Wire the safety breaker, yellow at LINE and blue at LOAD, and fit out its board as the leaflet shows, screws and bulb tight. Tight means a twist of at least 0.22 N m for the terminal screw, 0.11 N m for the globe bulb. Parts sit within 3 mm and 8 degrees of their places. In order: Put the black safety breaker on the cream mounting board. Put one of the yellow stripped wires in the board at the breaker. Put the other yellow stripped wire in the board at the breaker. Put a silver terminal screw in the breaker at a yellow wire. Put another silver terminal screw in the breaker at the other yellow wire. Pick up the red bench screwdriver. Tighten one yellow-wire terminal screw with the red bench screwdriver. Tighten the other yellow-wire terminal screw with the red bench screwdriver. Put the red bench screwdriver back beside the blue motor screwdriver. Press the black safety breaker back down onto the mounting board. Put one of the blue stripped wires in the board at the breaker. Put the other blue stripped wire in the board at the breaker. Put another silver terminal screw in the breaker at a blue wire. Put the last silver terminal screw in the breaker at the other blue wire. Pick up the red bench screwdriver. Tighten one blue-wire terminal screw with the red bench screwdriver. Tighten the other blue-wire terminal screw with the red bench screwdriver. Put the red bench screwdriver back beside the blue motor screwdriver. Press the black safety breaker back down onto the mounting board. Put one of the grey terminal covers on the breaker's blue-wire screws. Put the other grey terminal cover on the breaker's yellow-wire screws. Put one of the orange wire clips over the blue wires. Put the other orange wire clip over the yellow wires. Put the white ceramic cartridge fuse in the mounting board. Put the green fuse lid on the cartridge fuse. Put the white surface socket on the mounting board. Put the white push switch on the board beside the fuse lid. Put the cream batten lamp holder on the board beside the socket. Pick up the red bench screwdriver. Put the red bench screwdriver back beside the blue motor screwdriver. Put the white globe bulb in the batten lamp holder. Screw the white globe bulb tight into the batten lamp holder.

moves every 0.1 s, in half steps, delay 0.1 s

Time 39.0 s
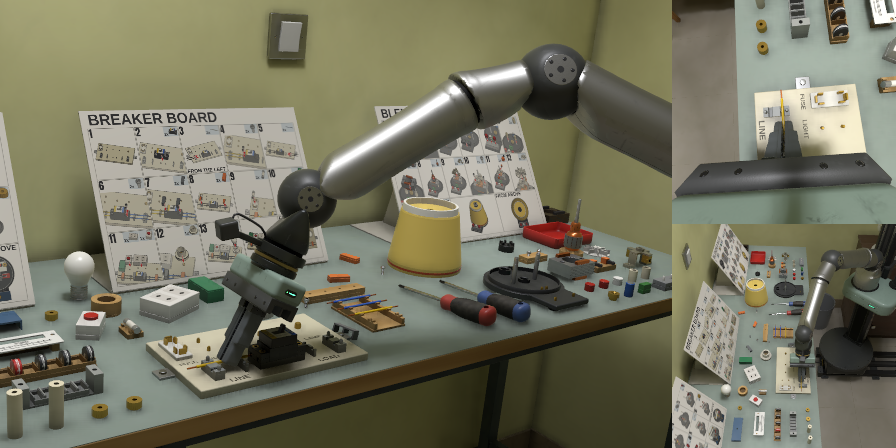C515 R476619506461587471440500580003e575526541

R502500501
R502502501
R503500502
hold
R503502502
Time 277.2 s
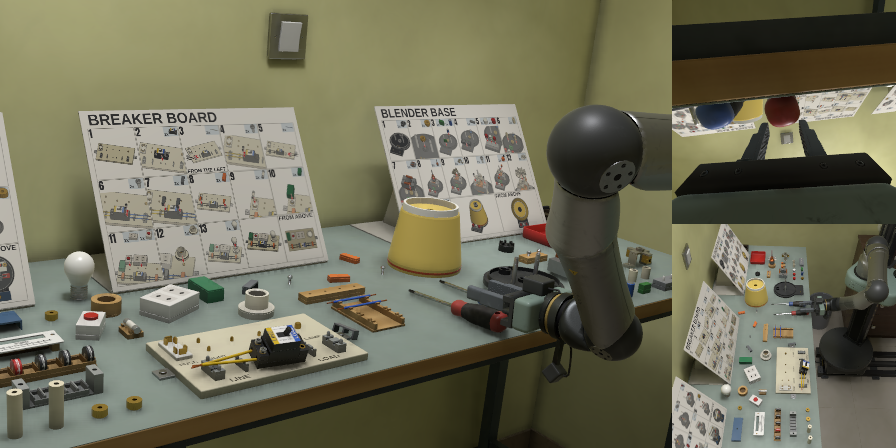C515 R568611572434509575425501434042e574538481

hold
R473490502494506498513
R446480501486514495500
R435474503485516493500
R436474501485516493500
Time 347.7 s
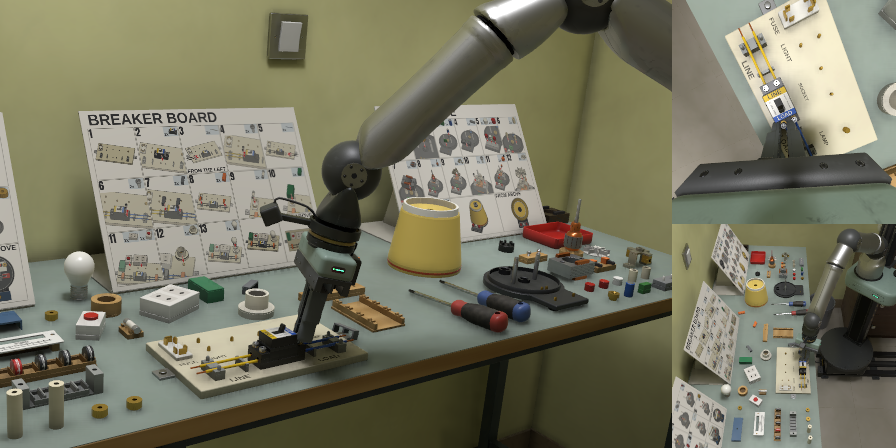C515 R499614518477597493472500596008e577497527

hold
hold
hold
R498502499
hold
R498502499
R498504499
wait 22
R500502500
R500502500500500500505
hold
hold
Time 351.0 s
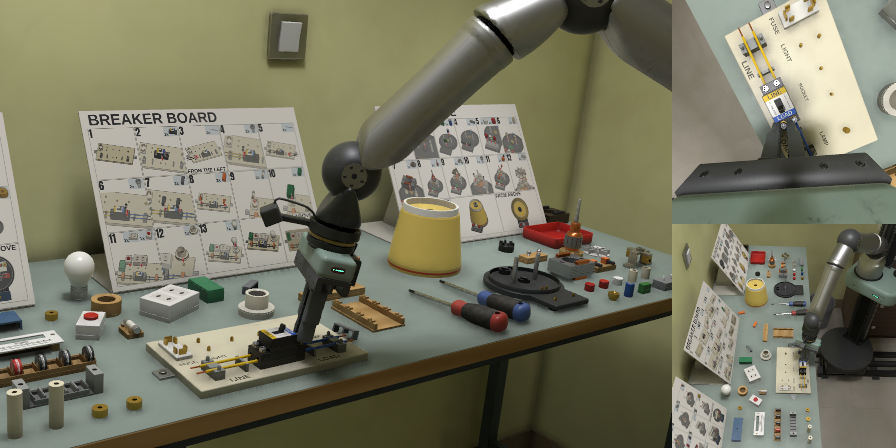C515 R499614518477597493472500596010e577497527

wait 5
R499500502
hold
R499498502
R499496502
R500492500
R500490500
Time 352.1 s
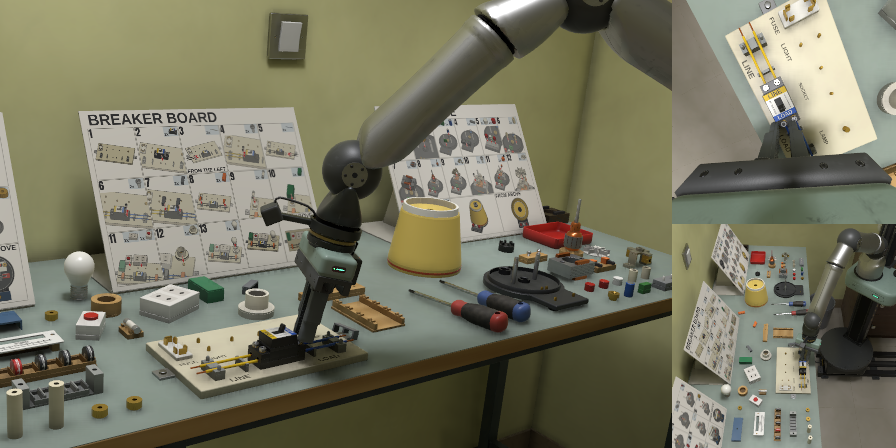C515 R499614518477597493472500596013e578496527

R503490500
R502484501500500500520
R505462506
R507444513
R507460510
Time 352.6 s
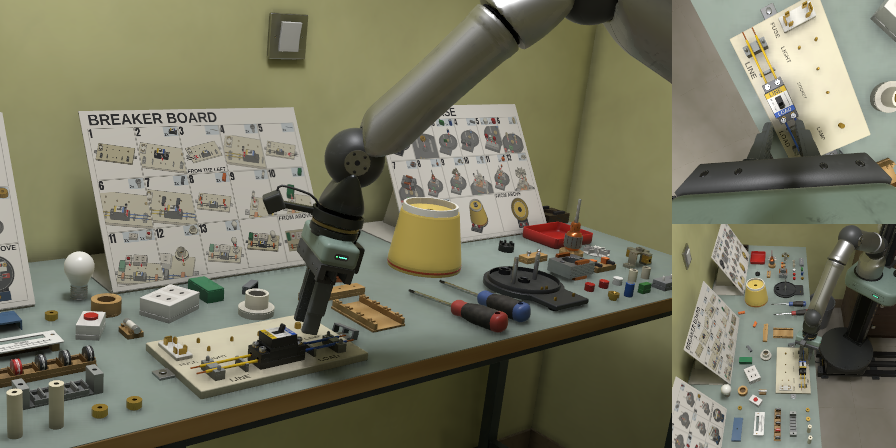C515 R500608518477597493472500596033e580492527

R503488502
hold
hold
hold
hold
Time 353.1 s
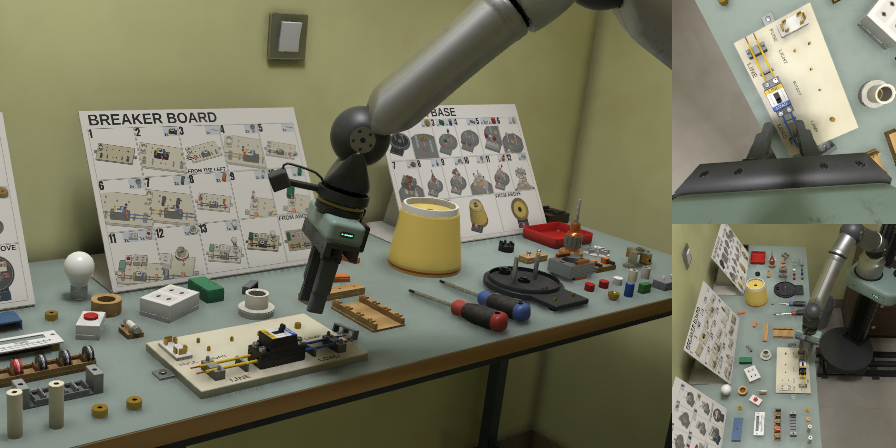C515 R501603520477597493472500596033e582489528

R508490516504486498509
R515482529510472497500
R517478533511468496500
R515478529511468496500
R516478532511468496500
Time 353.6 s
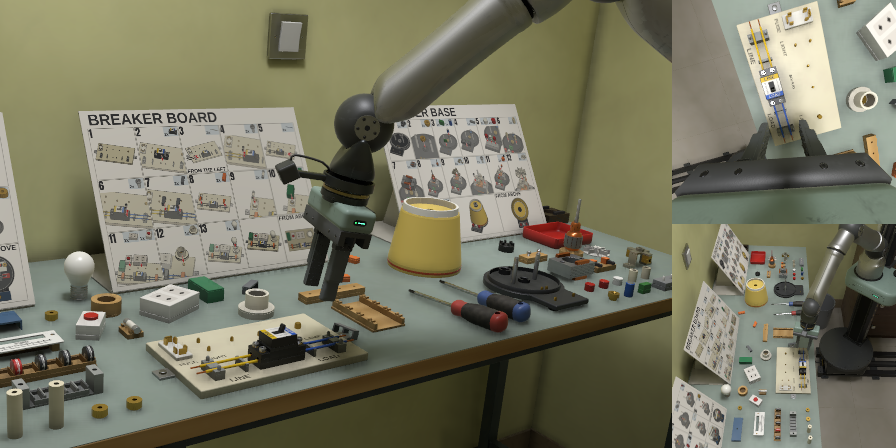C515 R504599525481598496454495589042e584487531

R520478533511468496500
R518478532511468496500
R517476531511468496500
R518478532511470496500
R518478532512470497500
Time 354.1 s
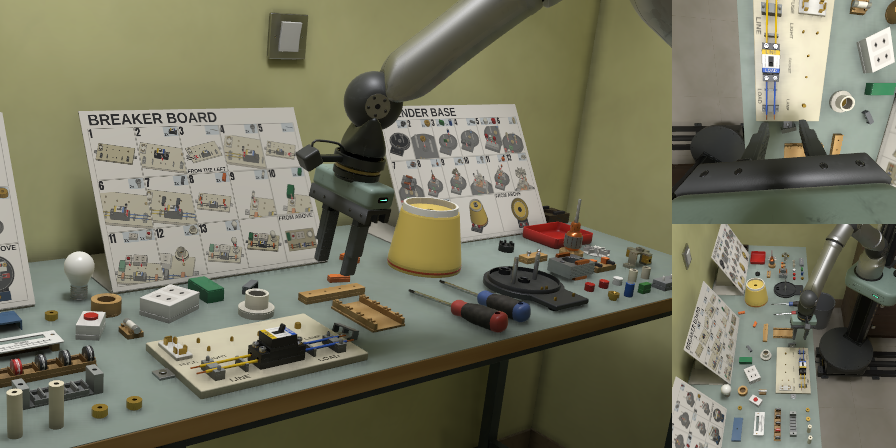C515 R508593533484599500431489572042e588482535

R517476531512468497500
R518480532511468496500
R523490533515472497500
R527500534518474499500
R531506532517472501500
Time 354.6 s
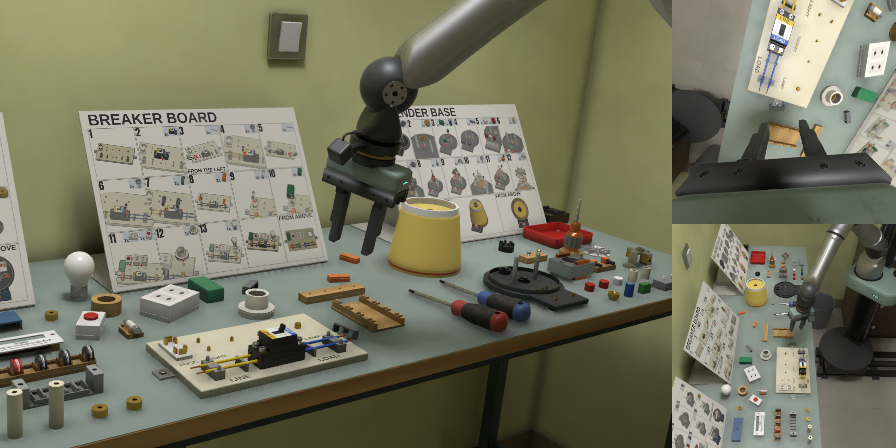C515 R514589542486599508413484547042e593477537

R530506533517472501500
R528506532519474502500
R528506529519474502500
R530506530517474501500
R530506533519474502500
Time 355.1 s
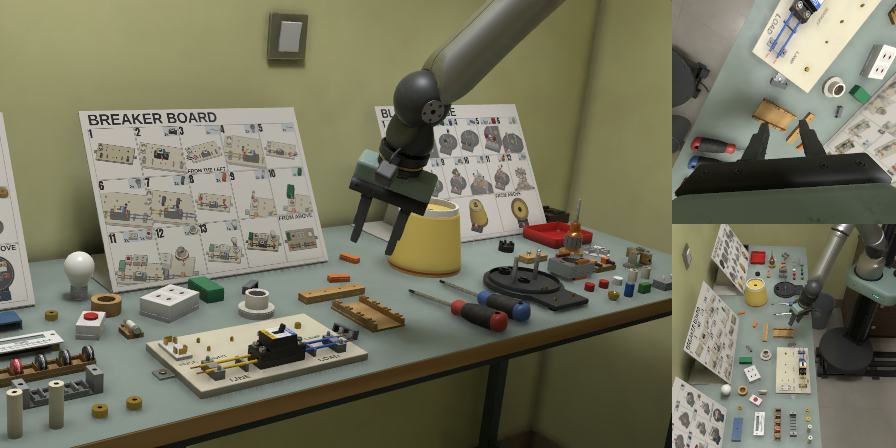C515 R522590551481596521405477519042e598472535

R528506532519472502500
R528506529519472502500
R530506530520474500500
R530506530518474499500
R528504532517474501500
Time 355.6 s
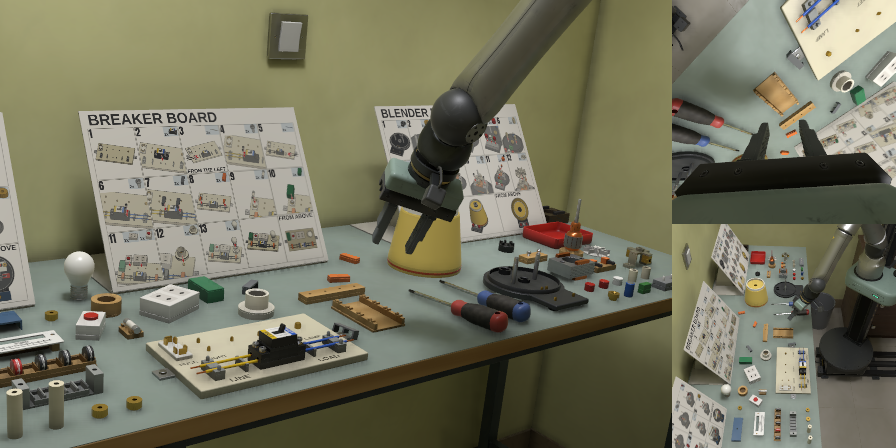C515 R531592560473591532404476487042e600469529

R528504532519474502500
R520502523516480502500e490508434
R515502514510486500500e496506466
R518506516507488498500e501500506
R514506511507488498500
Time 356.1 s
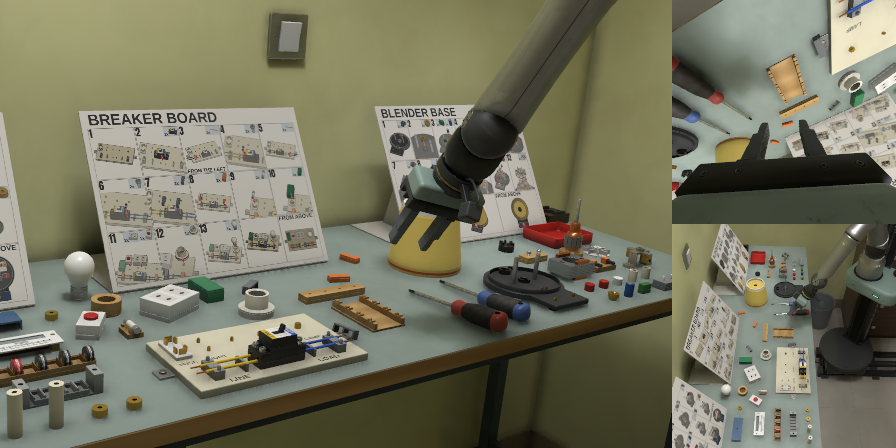C515 R538594567465586538409478465042e599469515

R516506515512490501500
R527510518521490506500
R532516517530488508500
R533520516532486507500
R533522516532488507500
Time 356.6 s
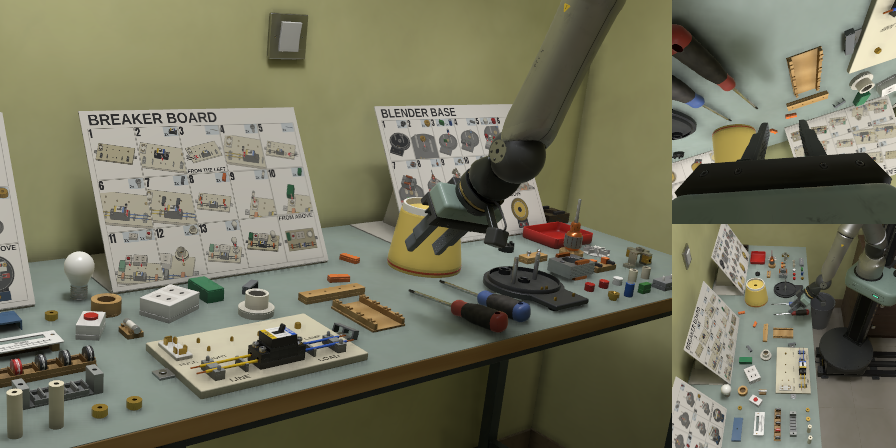C515 R545597572458577549414483452042e601469528

R537522518531488509500
R537522518531488509500
R535520517532488507500
R535520517532488507500
R538522516532490507500
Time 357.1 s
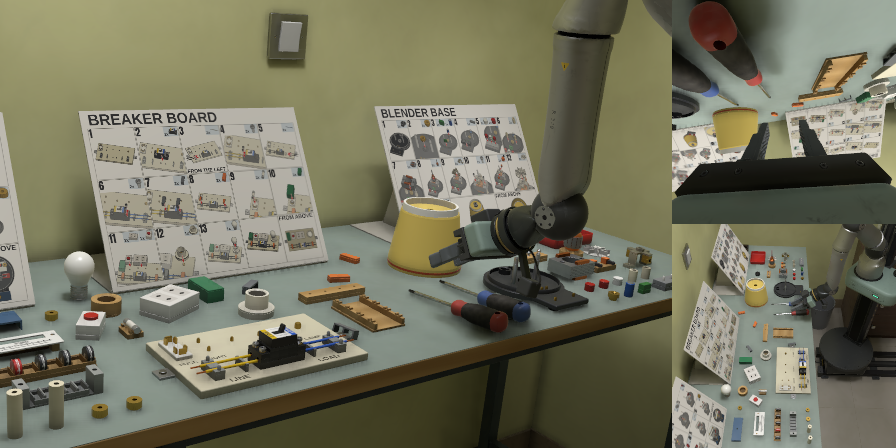C515 R554603576447556563421494439042e590480531

R535524510531492509500
R528522496529496515500
R527518485525498520500
R524518478524500521500
R524518478526502522500
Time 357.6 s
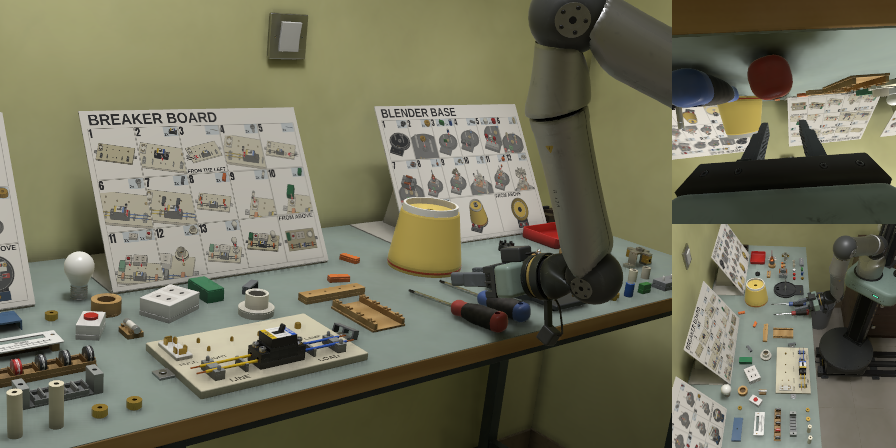C515 R563609576438531572425501434042e574504529

R526520480526500522500e465616458
R523516483521500519500e475598450
R513508490511500511500
hold
hold
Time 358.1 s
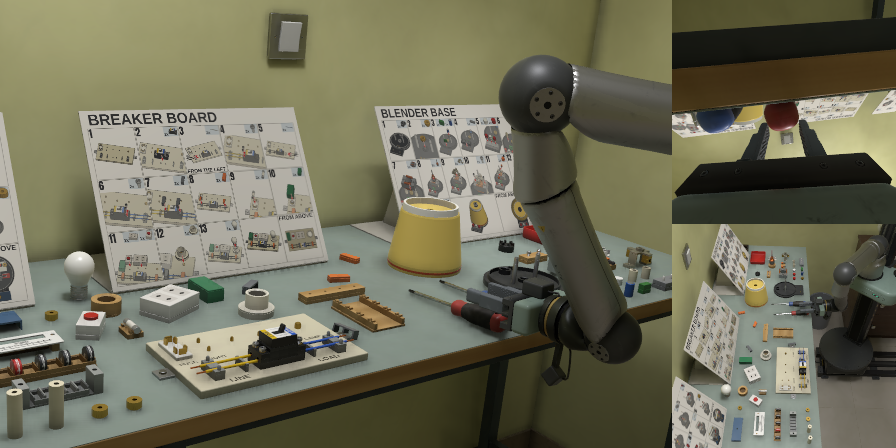C515 R568613572435508575425500434042e566528519

hold
R500502500
R500506500e501506488
R498510499
R500510497e499512482
R500510500
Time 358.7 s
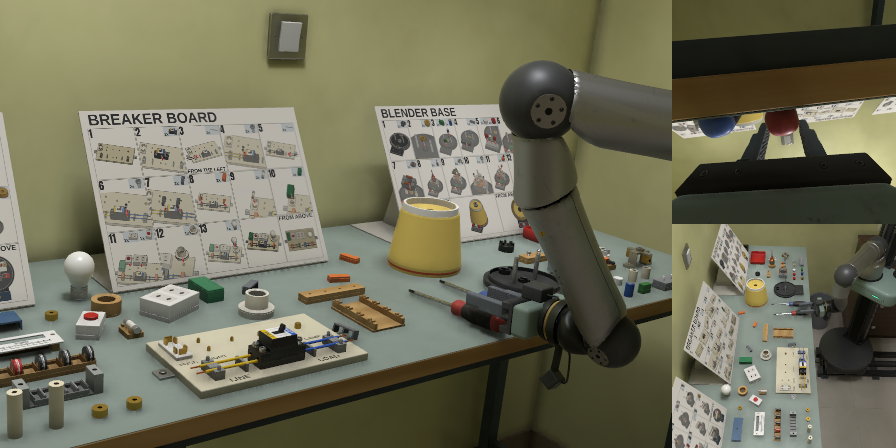C515 R568614572435508575425500434042e566530518

R500512500e497516480
R500512500
R501512498e499516482
R500514500
R500512500501500498500e502514481
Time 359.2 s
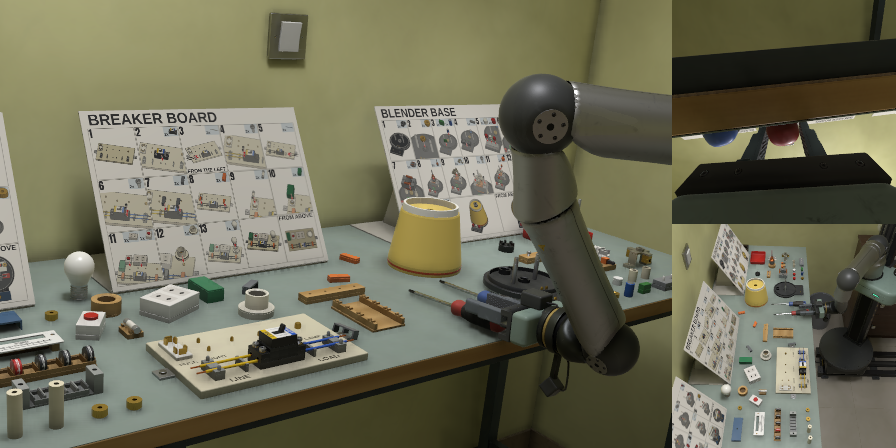C515 R568617572435508575425500434042e566534513

R500510500
R498508499e501510483
R499510502
R500514500
R500512500
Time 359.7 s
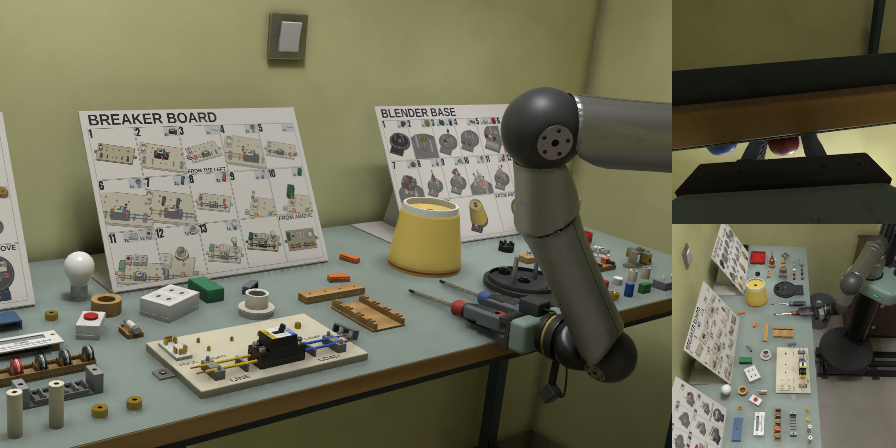C515 R568620572435508575425501434042e566538509

R500508500
R500506500
hold
hold
R500500500500500500460
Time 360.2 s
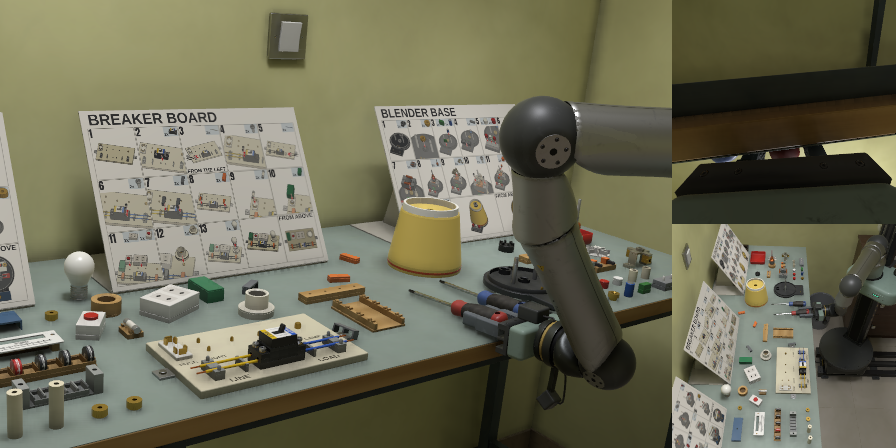C515 R568622572435508575425501434042e566540509

R500500500500500500460
R500500500500500500467
hold
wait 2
R499480502
R499460502
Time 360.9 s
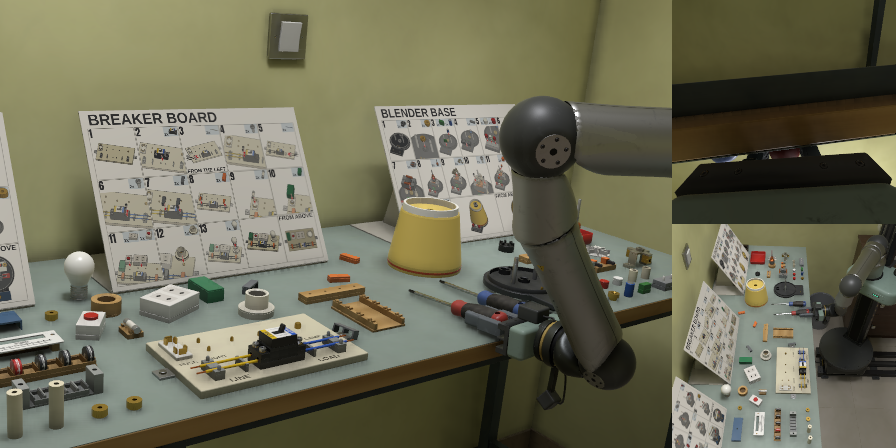C515 R568622572435508575425501434033e566540509

R499452502
R496452502500500500500
R479452501494502498500
R460452499490506497500
R450450499488508496500
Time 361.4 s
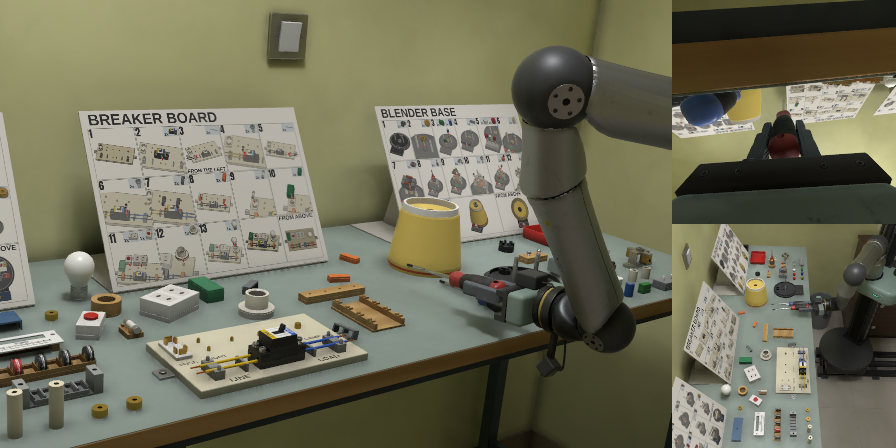C515 R565609572436512576424500435033e568525508

R449450501486506495500
R450450499486506495500
R450452497485508496500
R449460488480510500500
R450468479475514503500
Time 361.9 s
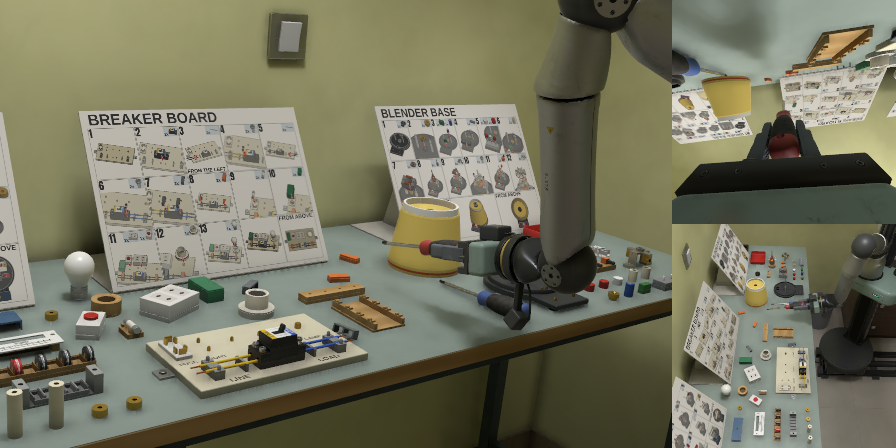C515 R551596571442525578419495442033e577496510

R452472473474516505500
R455472470472514504500
R456470469472514504500
R454470467472516506500
R453470469472516506500
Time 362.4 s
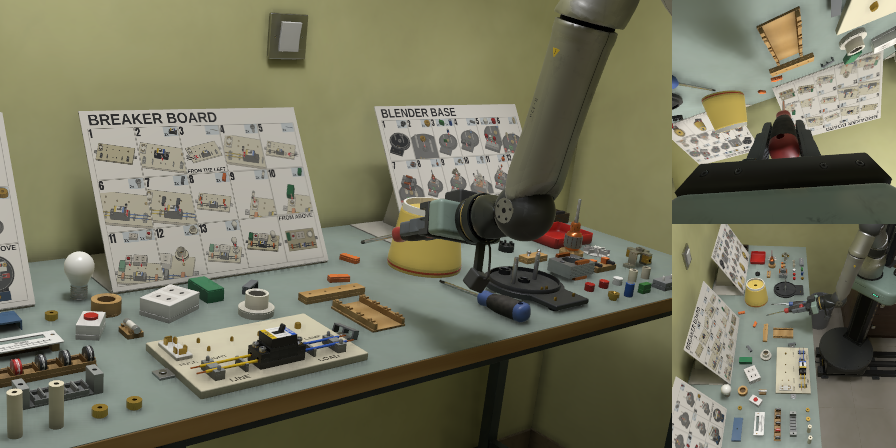C515 R539588564451542577413480456033e590478512

R455470470472516504500
R458470470472516504500
R458472470474516505500
R464476475474518505500
R470482477474522505500
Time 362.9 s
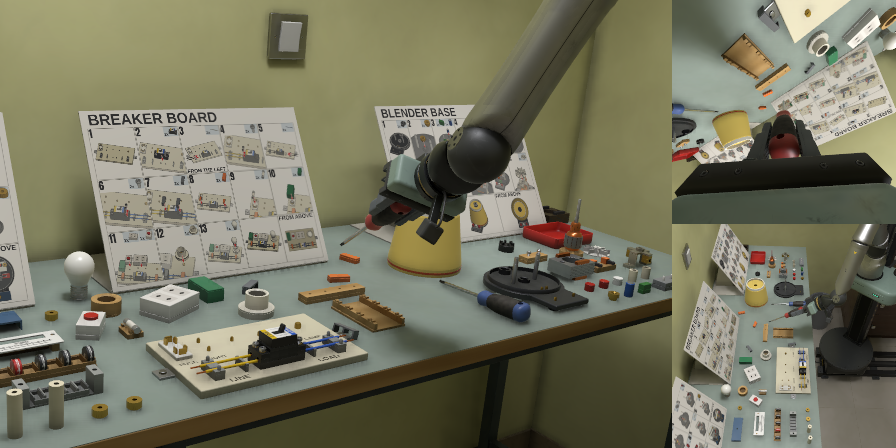C515 R525579555462561569408466480033e597470514

R471484478475524506500
R471486475475524506500
R472486474476524505500
R474486472476524505500
R472486474474526505500
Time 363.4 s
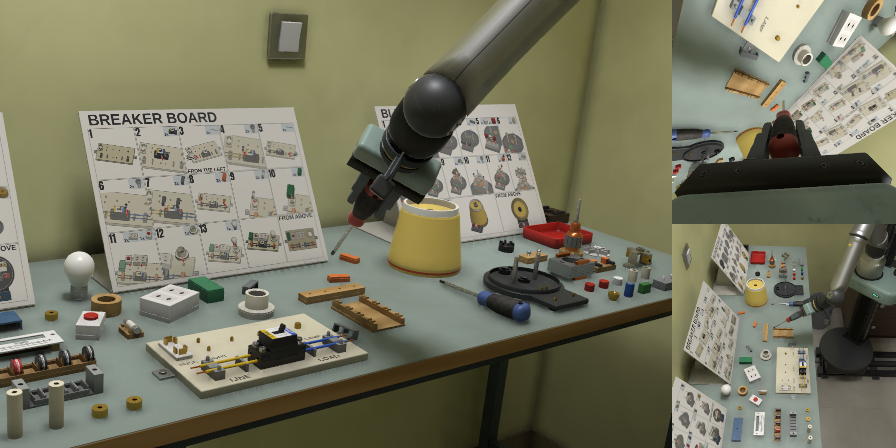C515 R517575548474575560409460510033e597470518

R473486476474526505500
R472486474475524506500
R474484472476524505500
R471482472476524505500
R472486474475524506500
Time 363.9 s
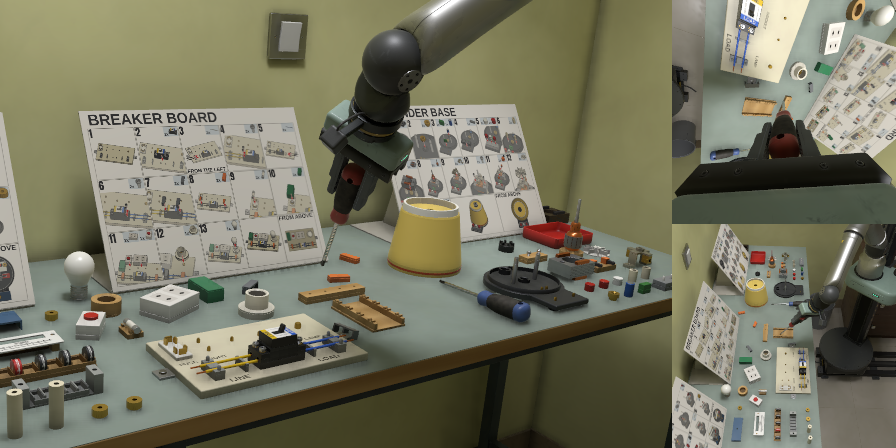C515 R511571541482586547416462538033e595472523

R479494471478524503500
R488498473479526501500
R491502473480526500500
R491502473480524500500
R488502473480526500500
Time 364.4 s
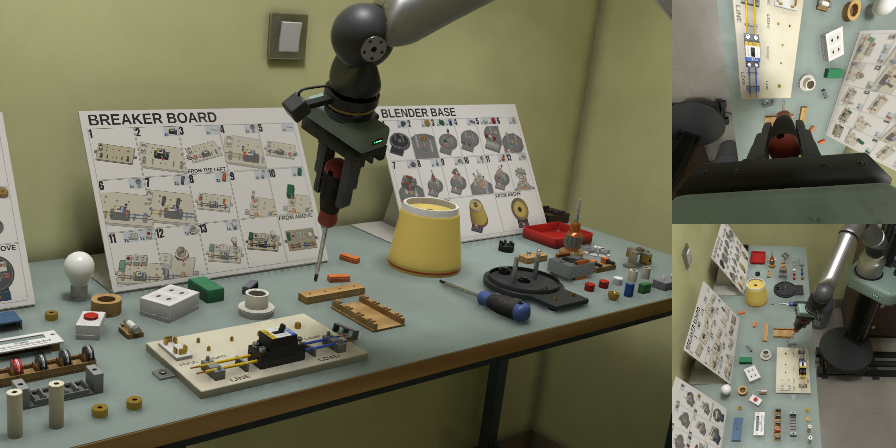C515 R505569532491595529431473567033e591476526

R490502474480526500500
R488500473482526501500
R490500474482524501500
R489500471480524500500
R491500473480526500500
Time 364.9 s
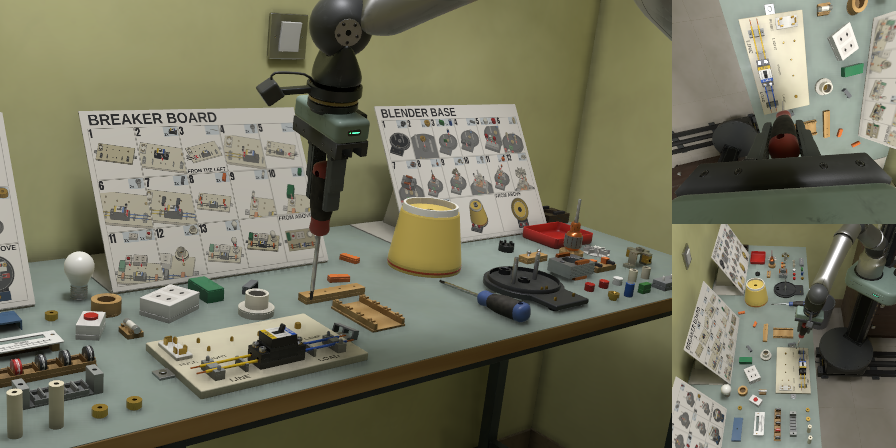C515 R501569525496599513450487585033e587481528

R488502473479526501500
R490502474482524501500
R491510483489514501500
R494522488
R495528491
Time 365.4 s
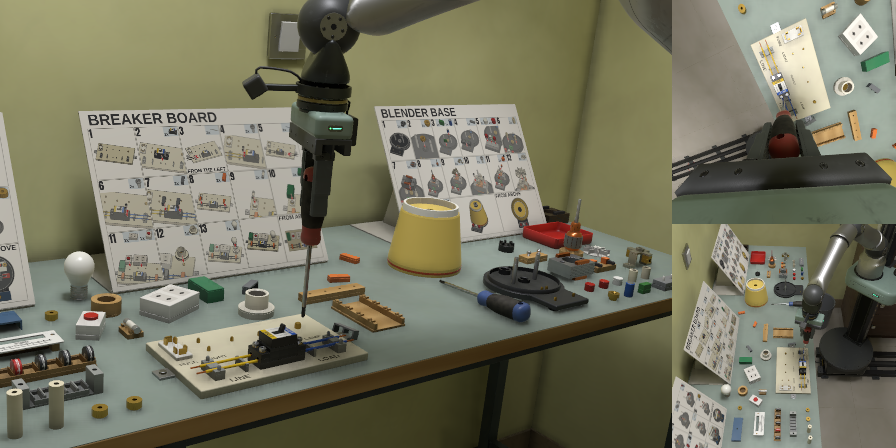C515 R499570519496600499467500594033e585484530

R496524492500500500500
R498514496
hold
hold
hold
R500504500
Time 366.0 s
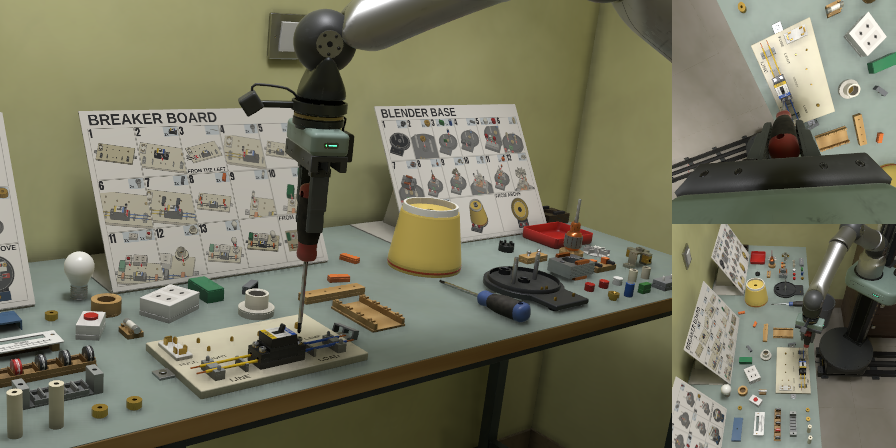C515 R498576518496600498467500594033e583487529

R498506499
hold
hold
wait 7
R502498501
hold
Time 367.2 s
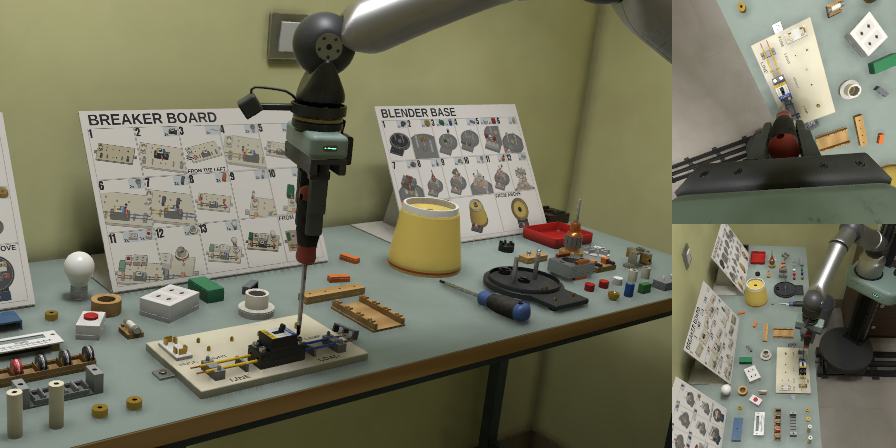C515 R498576517496600498467500594033e583487529

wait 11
R500500500
R500502500
R500504500
R500504500
R500504500
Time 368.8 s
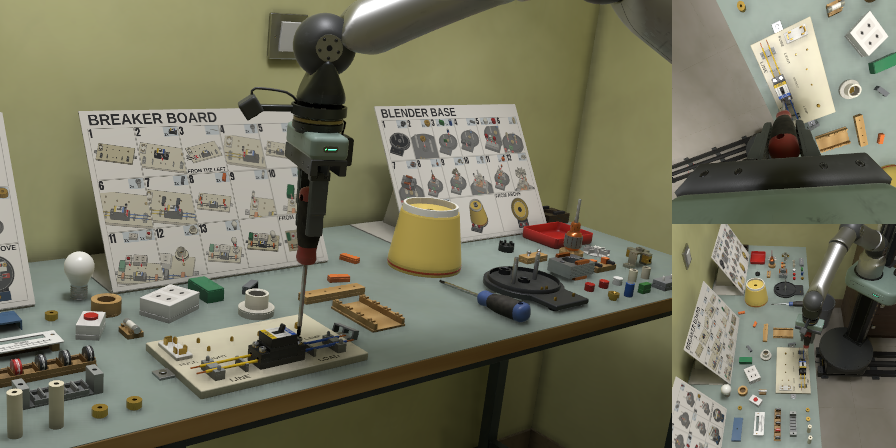C515 R498577518496600498467500594033e583487529

R500504500
hold
R500504500
hold
R499502502500500500500
hold
R500500500
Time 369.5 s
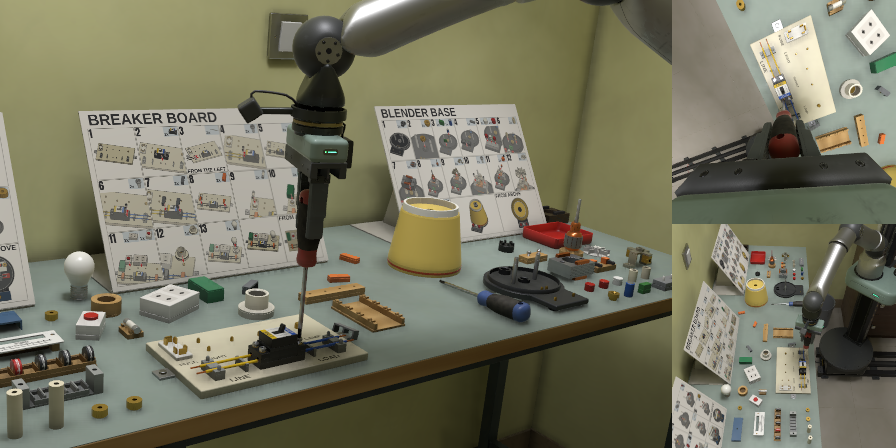C515 R498577518497600498467500594033e582488529

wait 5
R500502500
R500504500
hold
hold
hold
hold
R502504501
hold
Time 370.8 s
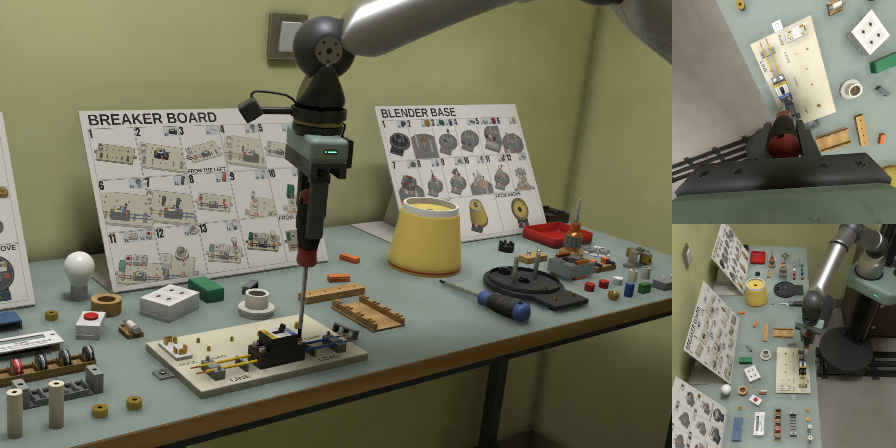C515 R498577518496600498467500594033e582488529

R500504500
hold
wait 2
R498504499
hold
hold
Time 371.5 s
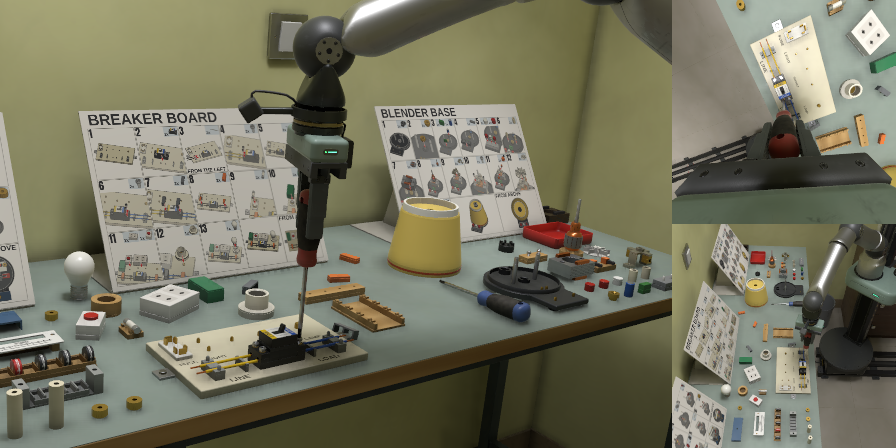C515 R498577518496600498467500594033e582488529

hold
hold
hold
R500504500
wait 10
R499504502
hold
hold
hold
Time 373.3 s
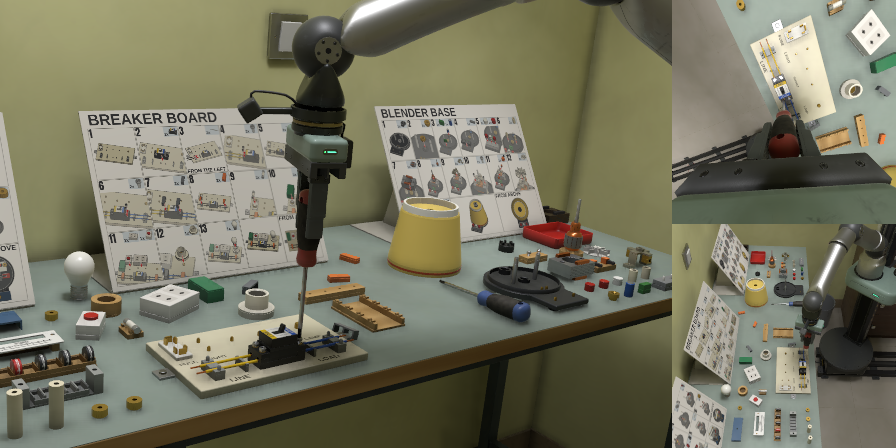C515 R498577518497600498467501594033e582488530

R500506500
R500504500
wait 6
R500498500
hold
R500496500
R498494499501500498500
hold
hold
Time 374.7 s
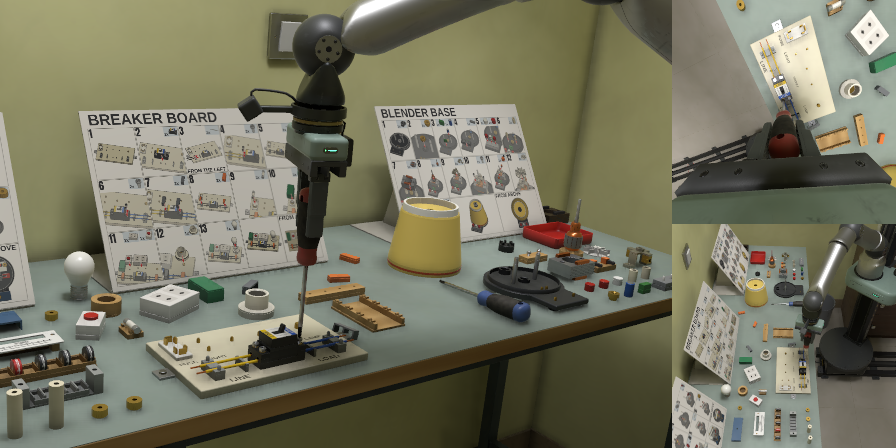C515 R498577518497600499467500594033e582487529

hold
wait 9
R498498499
hold
hold
hold
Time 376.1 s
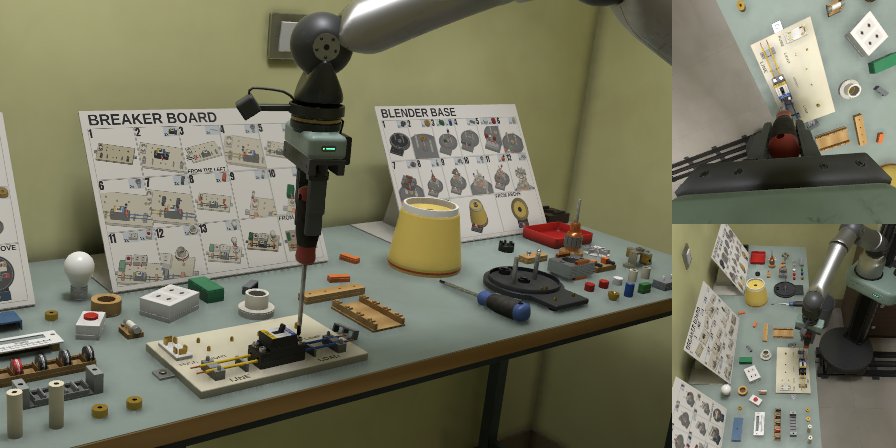C515 R498576517497600499467500594033e582488529

hold
hold
R500500500
hold
hold
hold
hold
hold
hold
R500500497
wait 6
R499502502
R500504503
R502506501
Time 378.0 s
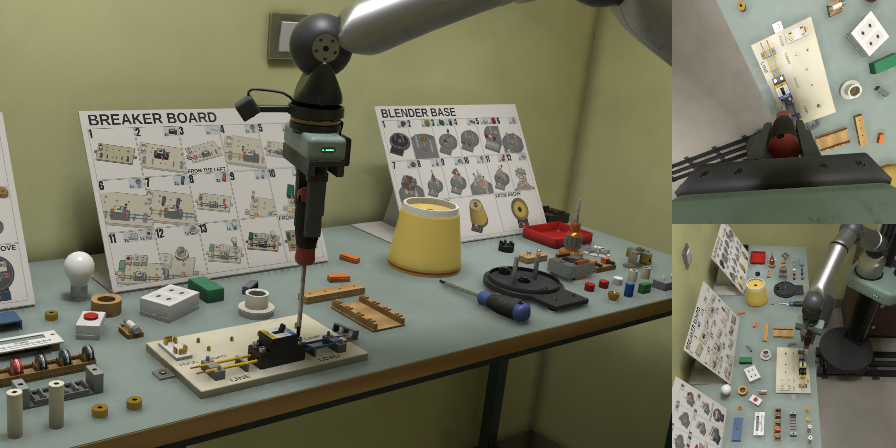C515 R497577517497600499467500594033e582488529

R500506500
R498506499
R498506499
hold
R500500500500500500500
hold
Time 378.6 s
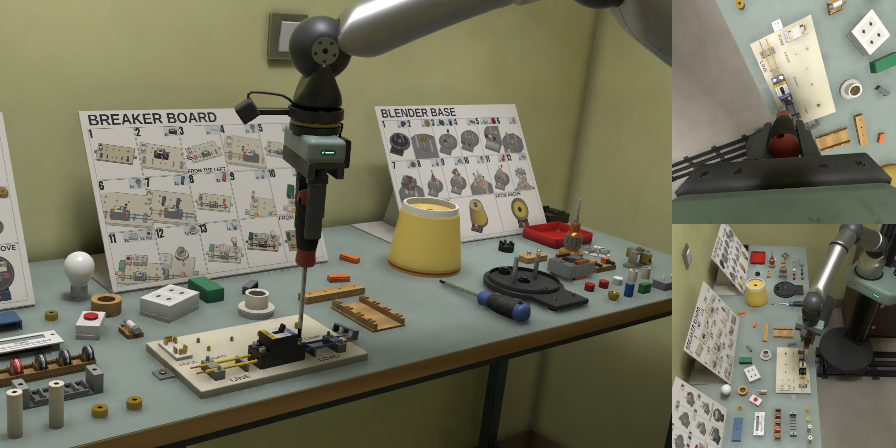C515 R498577517498600499467500594033e582489529

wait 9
R500502500
R500504500
hold
R500506500500504500500
R500506500500510500500
R500504500500514500500
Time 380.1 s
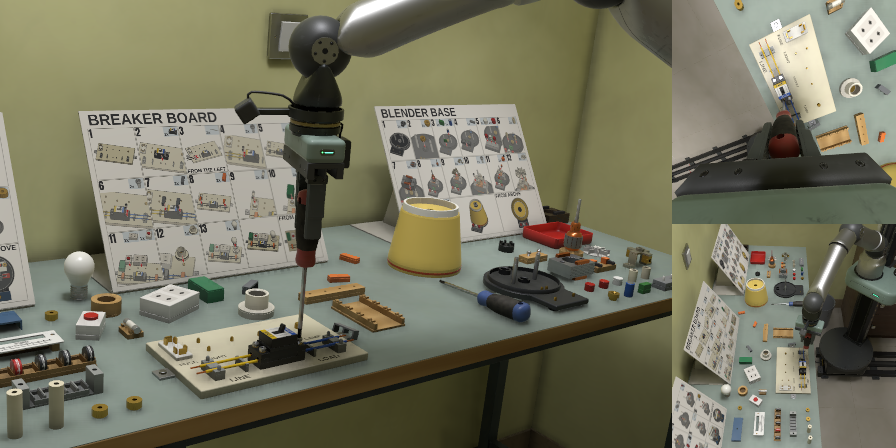C515 R498578517498600499469500595033e582489529

R500504500500516500500
R500504500500516500500
R500504500500516500500
R500502500500516500500
R500502500500516500500
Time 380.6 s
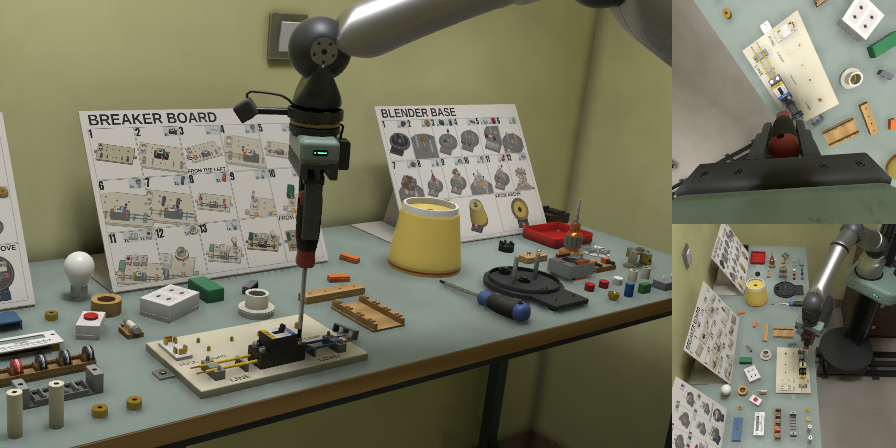C515 R497578517498600500484500599033e582488528

R500500500500494500500
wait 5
R500502500
R500504500
hold
R500506500
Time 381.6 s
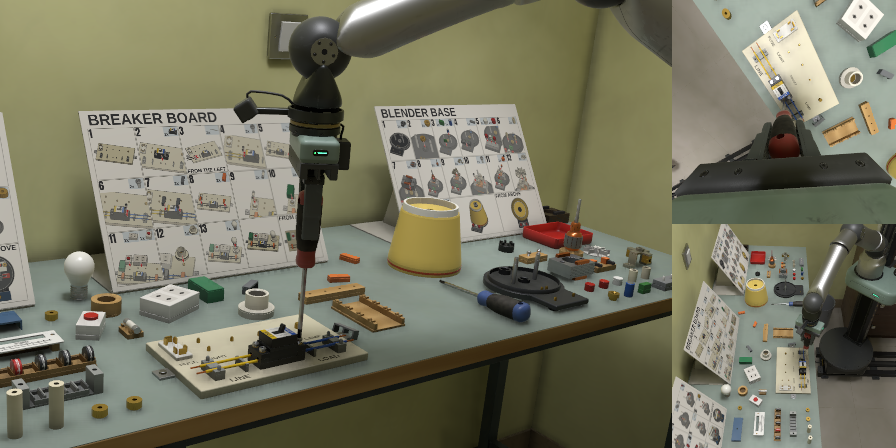C515 R498578517498600500483500598033e582488528

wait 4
R500504500
hold
hold
R500506500
R500508500
hold
R500510500
R500510500500508500500
R500510500500522500500
R500510500500532500500
R500510500500536500500
R500508500500536500500
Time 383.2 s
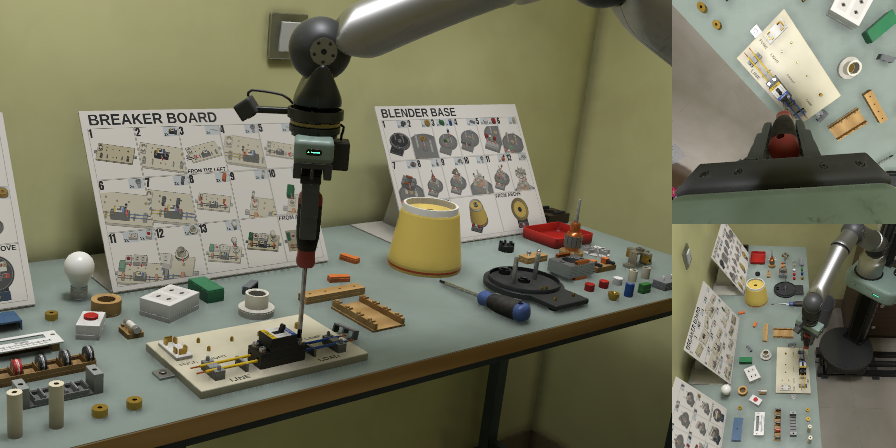C515 R497578518497600500500500600033e582488527

R500508500500536500500
R500510500500536500500
R498510499501536498500
R498508499501536498500
R501508498502536501500
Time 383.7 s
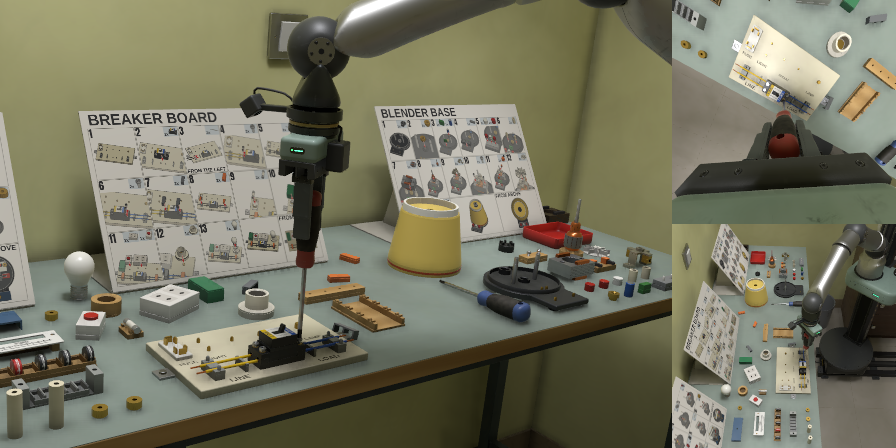C515 R497578518498600501533500594033e581488524

R501510498502538501500
R500510500500536500500
R500508500500536500500
R500510500500536500500
R500508500500536500500
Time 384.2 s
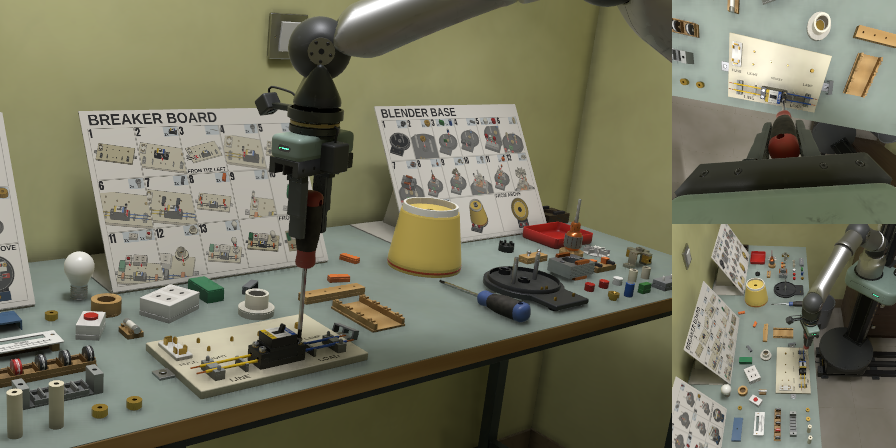C515 R497578518498600502563500578033e582488522

R500508500500536500500
R502510501500536500500
R498510499501536498500
R498508499501536498500
R502510501500536500500
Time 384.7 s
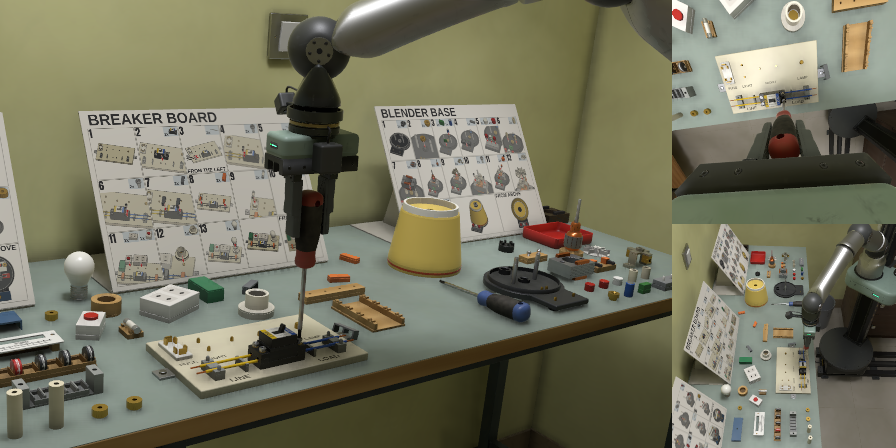C515 R497578518499600503585499552033e582488519

R502510501500538500500
R498508499501538498500
R498508499501536498500
R503510500502536501500
R503510500502536501500
